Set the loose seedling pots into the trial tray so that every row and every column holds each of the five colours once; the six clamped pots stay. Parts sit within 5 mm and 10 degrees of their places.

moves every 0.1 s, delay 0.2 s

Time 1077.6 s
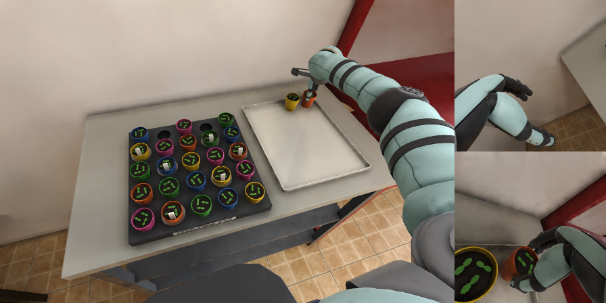C552 R578625415500600500549500587044t512511605i518567605m503567605e577564322 L384573295500600500555500416068t513501605i518420606m503420606e365541208 E482548

R500474498
R498469497
R495465495e508481499
R485464492
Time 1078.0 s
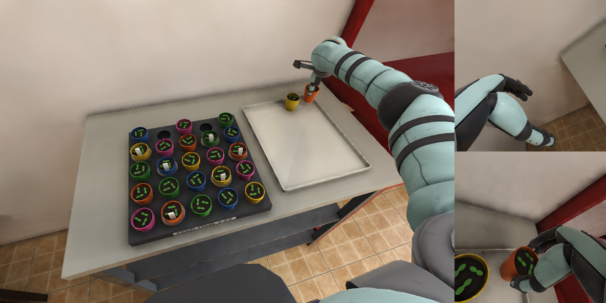C552 R578615415500600500549500587044t512511604i518567605m503567605e581559321 L384573295500600500555500416068t513501605i518420606m503420606e365541208 E482548

R474466488
R463477484
R456487482
R454493481
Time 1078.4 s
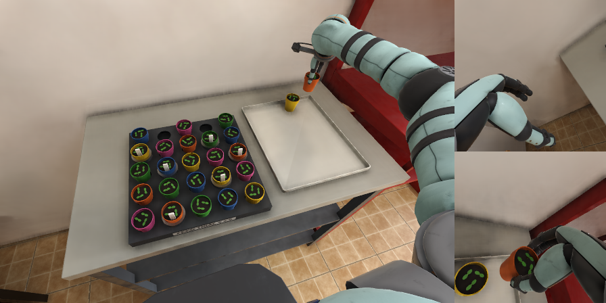C552 R569602411500600500549500587044t512511604i518567605m503567605e585553320 L384574295500600500555500416068t513501605i518420606m503420606e365541208 E482548

R455497481
R455499481
R455498481
R455497481e481497508
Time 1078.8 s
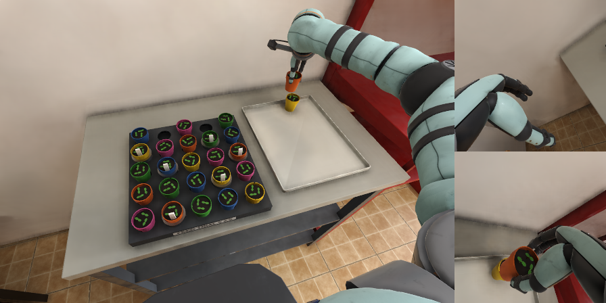C552 R549600403500600500549500587043t512511604i518567605m503567605e582552322 L384574295500600500555500416068t513501605i518420606m503420606e365541208 E482548

R455498481
R455499481
R455499480
R455500479
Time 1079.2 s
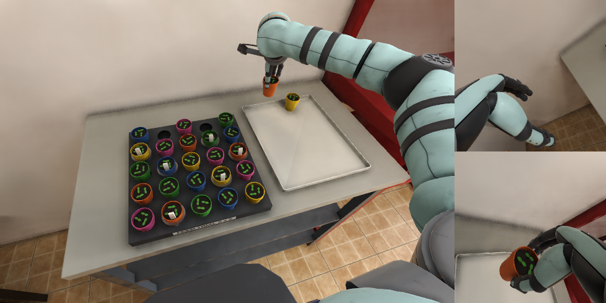C552 R529599395500600500549500587043t512511604i518567605m503567605e573551325 L384573295500600500555500416068t513501605i518420606m503420606e365541208 E482548

R457499480
R459498482
R460498483
R463500484
